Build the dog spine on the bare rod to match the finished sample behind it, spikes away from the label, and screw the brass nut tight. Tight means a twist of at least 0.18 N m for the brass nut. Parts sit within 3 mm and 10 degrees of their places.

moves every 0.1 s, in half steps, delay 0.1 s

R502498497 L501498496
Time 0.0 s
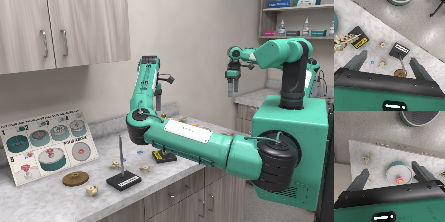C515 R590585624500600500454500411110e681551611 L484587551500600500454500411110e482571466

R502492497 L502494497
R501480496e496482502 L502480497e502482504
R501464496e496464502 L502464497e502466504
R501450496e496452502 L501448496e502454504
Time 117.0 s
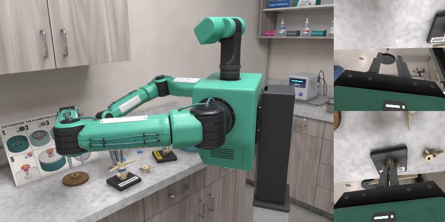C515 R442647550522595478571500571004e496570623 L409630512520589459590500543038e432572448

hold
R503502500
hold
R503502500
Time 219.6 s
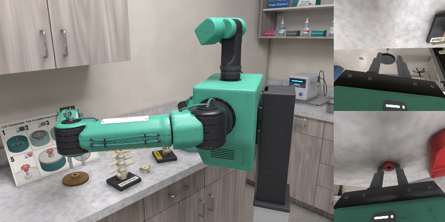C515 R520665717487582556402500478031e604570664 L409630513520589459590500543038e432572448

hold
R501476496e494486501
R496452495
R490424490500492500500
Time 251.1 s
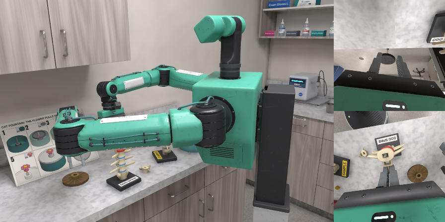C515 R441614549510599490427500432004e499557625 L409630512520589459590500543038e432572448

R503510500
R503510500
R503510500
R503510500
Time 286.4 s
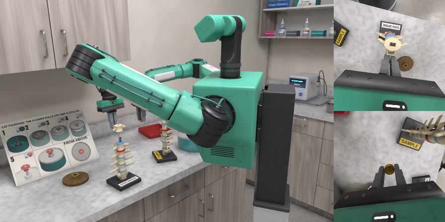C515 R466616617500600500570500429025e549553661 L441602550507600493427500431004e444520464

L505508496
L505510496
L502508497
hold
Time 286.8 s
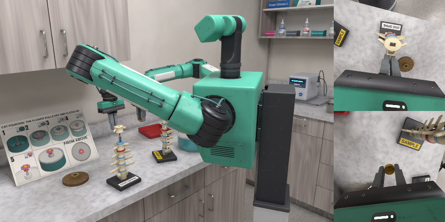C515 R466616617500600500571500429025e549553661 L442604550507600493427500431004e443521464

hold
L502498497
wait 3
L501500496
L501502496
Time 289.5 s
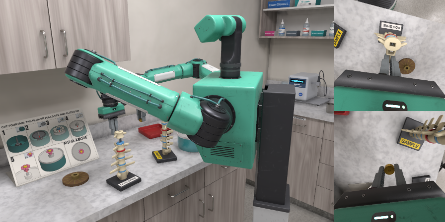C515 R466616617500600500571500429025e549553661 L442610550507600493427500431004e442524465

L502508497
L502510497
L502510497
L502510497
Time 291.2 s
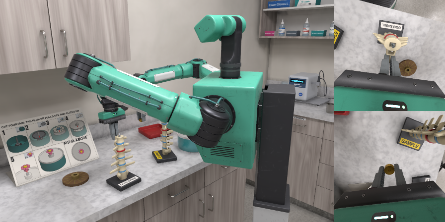C515 R466616617500600500571500429025e549553661 L442615550507600493427500432004e441527466

hold
L502498497
hold
hold
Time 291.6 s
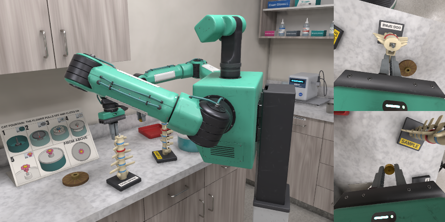C515 R466616617500600500571500429025e549554661 L442615550507600493427500431004e441527466

hold
hold
L502498497500500500518
hold
hold
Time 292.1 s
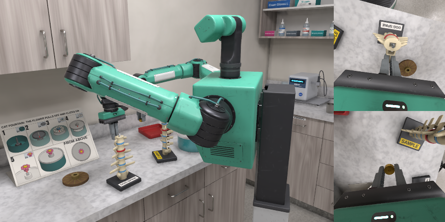C515 R466616617500600500571500429025e549553661 L442615550507600493427500432022e441527466

hold
L500498497
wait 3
R499494492 L500488500
R495492484 L496478505502498501500
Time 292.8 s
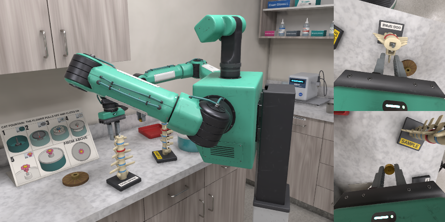C515 R466616617500600500571500429025e548553661 L442615550507600493427500431022e441527466

R490486470 L486466509
R489482459 L474462508
R486478452 L462472497
R486480449 L455484483
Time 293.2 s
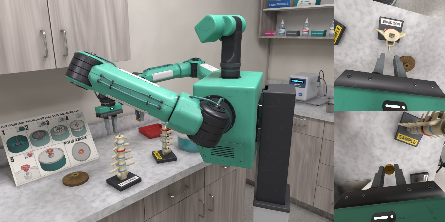C515 R464613610500600500571500429025e543552659 L436608552506600494428500431022e441526466

R486480449 L453492472e496504485
R486482449 L457494465
R487482450e461484478 L464494455499502502500
R489482452 L470498450499506502500
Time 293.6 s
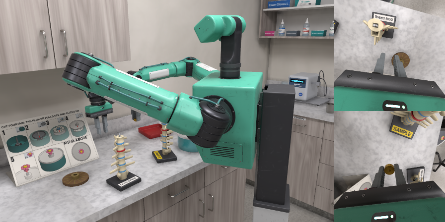C515 R460610600500600500570500429025e536549655 L427607545506600493427500431022e440526460

R487482450 L473500447500506500500
R487482448 L474502445500506500500
R489484449 L474502445500506500500e496506459
R490486450 L475502446500506500500
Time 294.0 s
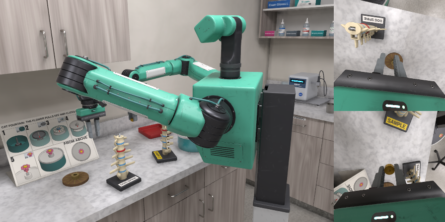C515 R457607590500600500571500429025e528547651 L421608534506600493424500435022e439527450

R493486450 L477504447500506500500
R493486450 L478508446500508500500
R493486450 L478510446499508502500e501508463
R494488448 L481510446499506502500
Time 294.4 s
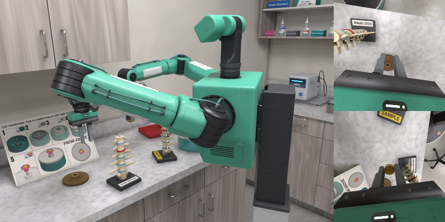C515 R455604579500600500570500429025e521545645 L416609523505600493421500439022e439529441

R494490448e464486468 L481510448500506500500
R495490446 L480512447500506500500
R494490448 L481516448500506500500
R494490448 L483516450500506500500
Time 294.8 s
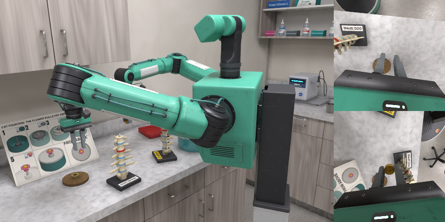C515 R454603570500600500570500429025e516543641 L412612514505600493419500442022e440530434

R494492448 L483516452500506500500e503510470
R494496448 L485514456500506500500
R495498451 L490512467
R495498451 L495508476499502502500
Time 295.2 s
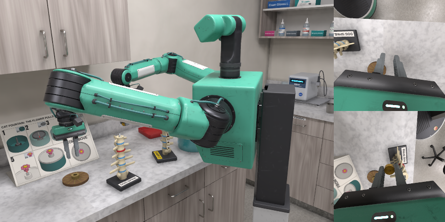C515 R452602558500600500570500429025e508542632 L408616503505600493416500445022e441533425

R495498451 L498502489
R495500454
R495500456e475494463 L503498500500500500500
R496500459
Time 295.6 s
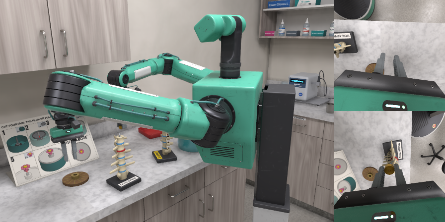C515 R450602549500600500570500429025e503542627 L407616502504600492416500446022e441534424

R497498468
R500496477
R503498490 L503498502
hold
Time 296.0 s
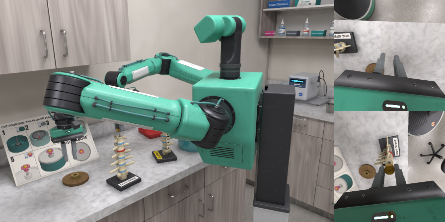C515 R449602542500600500570500429025e499540621 L407617502504600493416500446022e441534424

hold
hold
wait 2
L503498502
R505498504 L504496505
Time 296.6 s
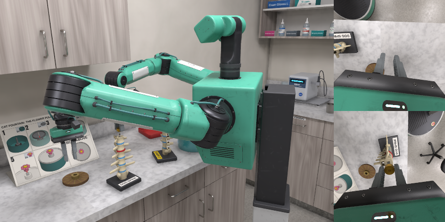C515 R449602542500600500571500429025e499540621 L407617502505600492416500446022e441534424

hold
hold
L504498501
hold
R502500501
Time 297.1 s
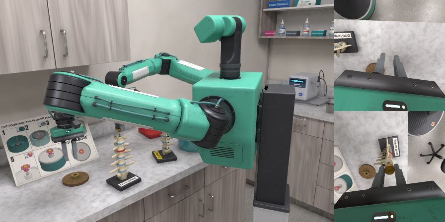C515 R449602542500600500571500429025e499540621 L407616502505600492416500446022e441534424

R500504500
R499508502
R500508503
R503506502
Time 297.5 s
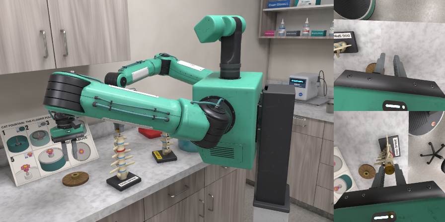C515 R449604543500600500571500429025e499541621 L407616502505600492416500446022e441534424

hold
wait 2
R502498501
hold
R503500500
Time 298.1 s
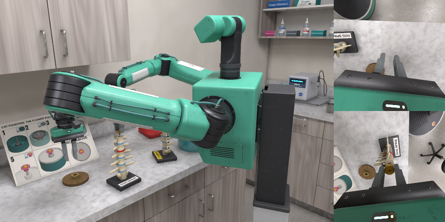C515 R449604543500600500571500429025e499542621 L407616502505600492416500446022e441534424

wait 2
R503498502
R503500502
hold
R502500501
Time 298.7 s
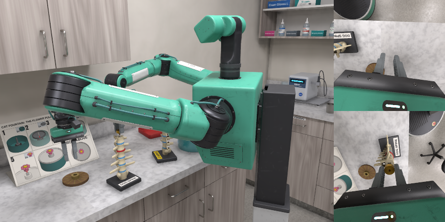C515 R449605543500600500571500429025e499542621 L407616502505600492416500446022e441534424

R502500501
hold
R504500501
hold
hold
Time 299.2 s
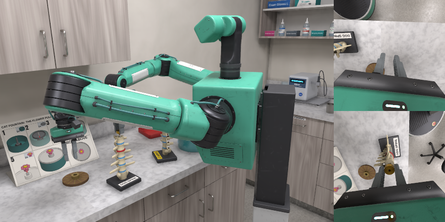C515 R449605543500600500571500429025e499542621 L407616502505600492416500446022e441534424

R503500500
hold
hold
R502500501
hold
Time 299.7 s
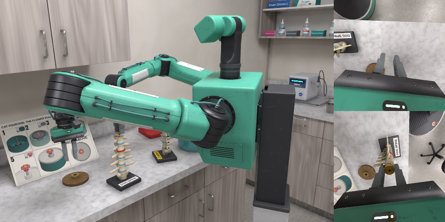C515 R449605543500600500571500429025e499542621 L407616502504600492416500446022e441534424

R503500500
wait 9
R502500501
hold
hold
R502500501
hold
hold
hold
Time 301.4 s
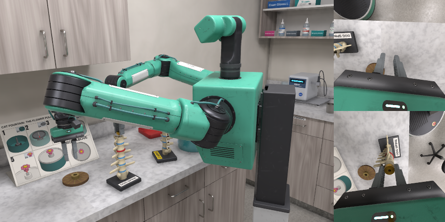C515 R449606543500600500571500429025e499543621 L407616502504600492416500446022e441534424

R502500501
hold
R503502500
hold
R502500501
hold
R503498500
hold
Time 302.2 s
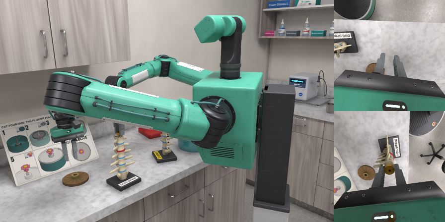C515 R449607543500600500570500429025e499543621 L407616502505600492416500446022e441534424

hold
hold
hold
hold
hold
R502498501
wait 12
R503500500
hold
hold
hold
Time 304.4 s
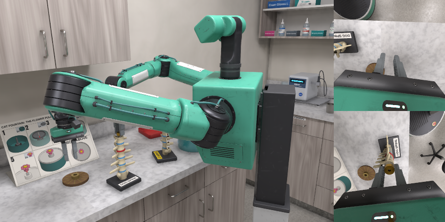C515 R449607543500600500570500429025e499543621 L407616502504600492416500446022e441534424

hold
hold
hold
hold
hold
R503498500
R503500500
R503502500
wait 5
R503500500
hold
hold
R503500500500500500504
hold
hold
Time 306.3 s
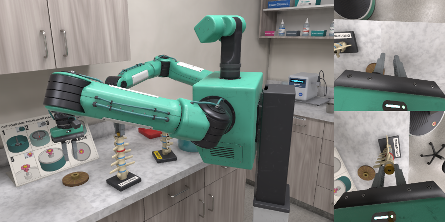C515 R449607543500600500570500429025e499543621 L407616502504600492416500446022e441534424

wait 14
R503500500500502500500
R503500500500514500500
R503500500500526500500
R503500500500532500500
R503500500500532500500
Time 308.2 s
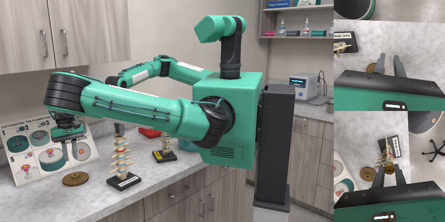C515 R449607543500600500561500421025e499543621 L407616502504600492416500446022e441534424

R502500501500532500500
R502500501499532502500
R502500501499532502500
R502500501500532500500
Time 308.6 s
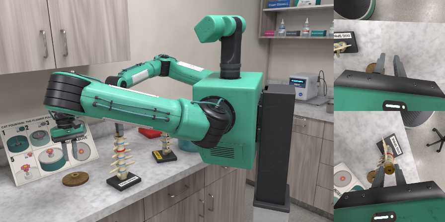C515 R449607542500600500541500409025e499543621 L407616502504600492416500446022e441534424

R503500500500532500500
R503500500500532500500
R502500501500532500500
R502500501500532500500
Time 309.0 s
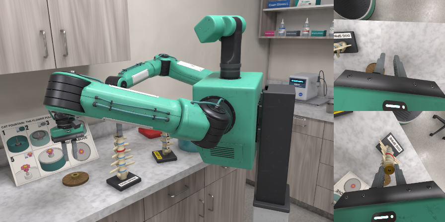C515 R449607542500600500519500402025e499542621 L407616502505600492416500446022e441534424

R503500500500532500500
R503500500500532500500
R503500500500530500500
R503500500499530502500
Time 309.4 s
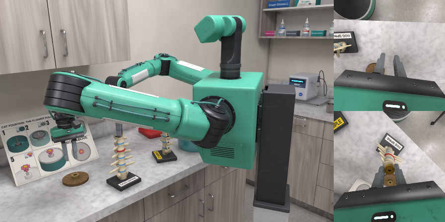C515 R448607542501600500495500400025e499541621 L407616502504600492416500446022e441534424

R503500500499532502500
R503500500500528500500
R503500500500518500500
hold
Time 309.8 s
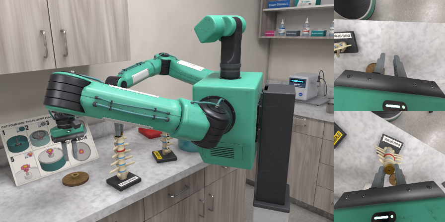C515 R448607542500600500475500403025e499540620 L407616502504600492416500446022e441534424

hold
hold
R503500500500514500500
R503500500500540500500
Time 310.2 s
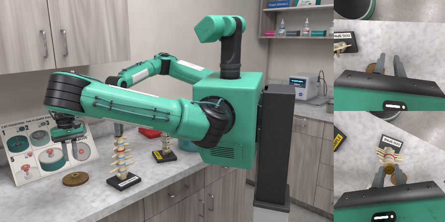C515 R448607542500600500472500404025e499540620 L407616502504600492416500446022e441534424

R503500500500558500500
R503500500500564500500
R503500500500564500500
R503500500500564500500
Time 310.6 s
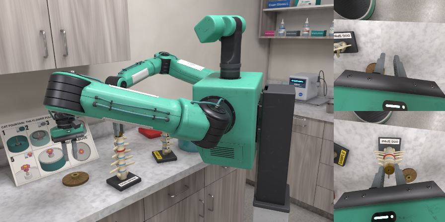C515 R448607543500600500436500423025e499539620 L407616502504600492416500446022e441534424

R503500500500562500500
R503500500500562500500
R503500500500564500500
R503500500500564500500
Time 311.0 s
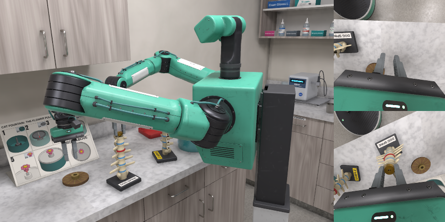C515 R448607543500600500409500459025e499537619 L407616502504600492416500446022e441534424

R503500500500564500500
R503500500500562500500
R503500500500548500500
hold
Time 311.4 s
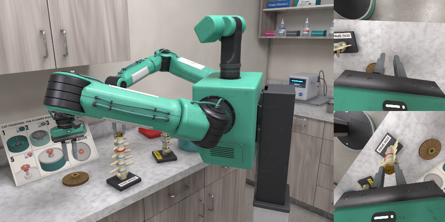C515 R448607543500600500400500504025e500535619 L407616502504600492416500446022e441534424

hold
R503498500500500500514
hold
hold
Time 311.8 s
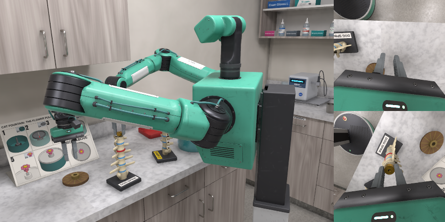C515 R448607543500600500400500509035e500535619 L407616502505600492416500446022e441534424

hold
R503498502
hold
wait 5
R503498502500494500500
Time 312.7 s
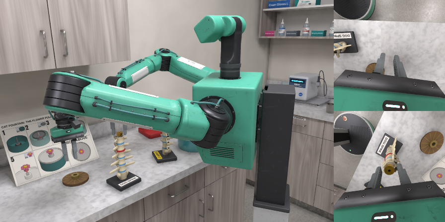C515 R448607543500600500400500509039e500535619 L407616502505600492416500446022e441534424

R503498502500472500500
R503498502500450500500
R504500501499438502500
R504500501499436502500
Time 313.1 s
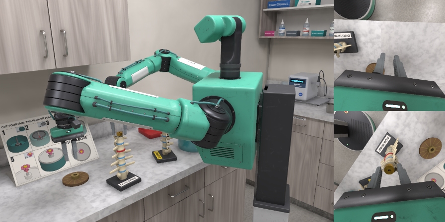C515 R448607543500600500401500484039e499538620 L407616502505600493416500446022e441534424

R503498502500436500500
R502498501500436500500
R503498500500436500500
R504498501500436500500
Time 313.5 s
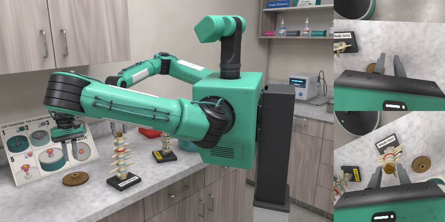C515 R448607543500600500419500441039e499541621 L407616502505600492416500446022e441534424

R503498500500438500500
R503500500500438500500
R504500501500436500500
R503498502500436500500
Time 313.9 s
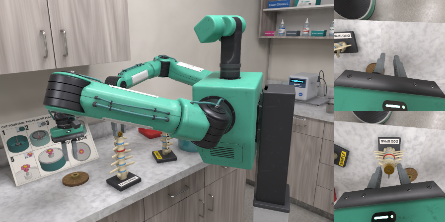C515 R448607542500600500454500411039e498545621 L407616502505600492416500446022e441534424

R503498502500436500500
R502498501500436500500
R503498500500438500500
R503498500499438502500
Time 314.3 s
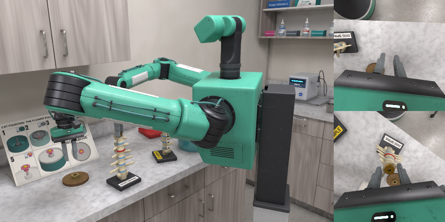C515 R448607542501600500499500400039e498548622 L407616502504600492416500446022e441534424

R504500501499436502500
R505498504500436500500
R503498502502436501500
R502498501500436500500
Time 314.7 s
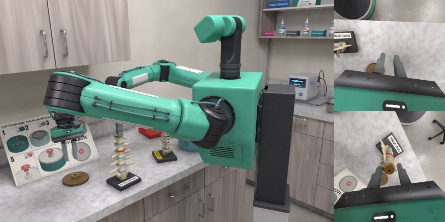C515 R449607543500600500544500410039e498550622 L407616502504600492416500446022e441534424

R504500501500438500500
R504498501500438500500
R504498501500436500500
R503498500500436500500
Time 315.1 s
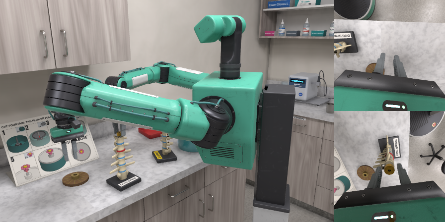C515 R449607543500600500579500439039e497553622 L407616502505600492416500446022e441534424

R503498500500436500500
R503498500499436502500
R504498501499442502500
R503498502500466500500
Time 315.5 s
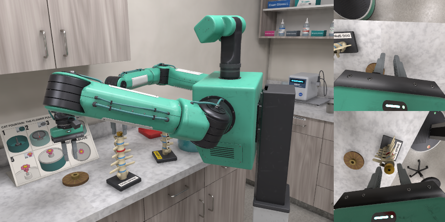C515 R449607542500600499598500481039e497555623 L407616502505600493416500446022e441534424

hold
hold
hold
hold
hold
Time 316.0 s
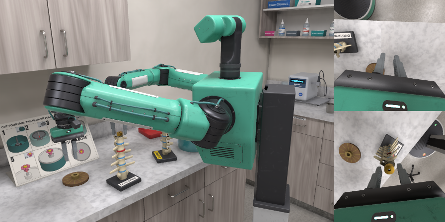C515 R449607543500600500600500490039e497556622 L407616502505600492416500446022e441534424

hold
R503500500502500501495
hold
R504498501500498500495
R503498502499500502495
R503498502499500502495
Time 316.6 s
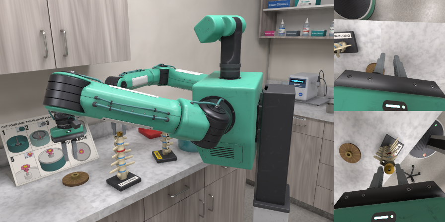C515 R449607543500600500600500491029e497555622 L407616502505600493416500446022e441534424

R503498502500500500495
R504498501500500500495
hold
R504498501500500500495
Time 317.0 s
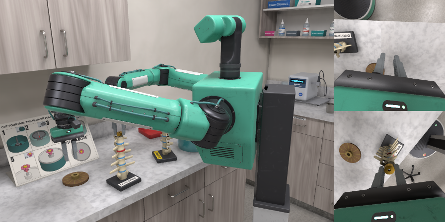C515 R449607543500600500600500491025e497555623 L407616502505600492416500446022e441534424

R504498501500500500504
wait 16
R503498500500508500500
R503498500500536500500
R503498500500566500500
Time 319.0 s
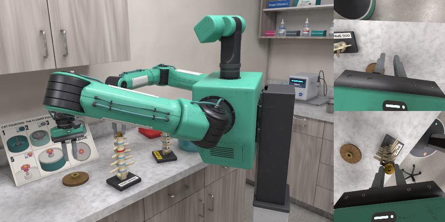C515 R449607543500600500598500480025e497555622 L407616502504600492416500446022e441534424

R502498501500580500500
R503498502500582500500
R502498501500582500500
R502498501500582500500
